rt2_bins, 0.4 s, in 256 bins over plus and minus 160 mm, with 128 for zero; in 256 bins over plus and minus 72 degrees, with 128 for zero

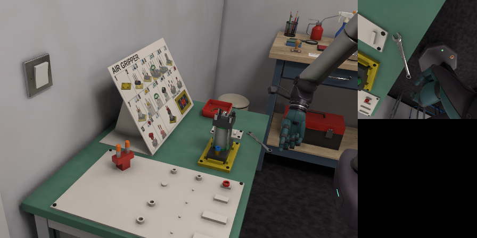R 310 -138 25, 12 96 -26, -3 -26 -97, 10, tips 15 29 124, 15 65 125, 6 43 74, -10 40 66, -21 39 59. Base. Camera 344 881 588, 27 -85 -46, -94 -33 6

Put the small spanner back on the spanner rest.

0 135 128 154 85 135 115 229 128 128 128 128 128 128 128 128 128 128 128 128 128 128 128 128 128 128
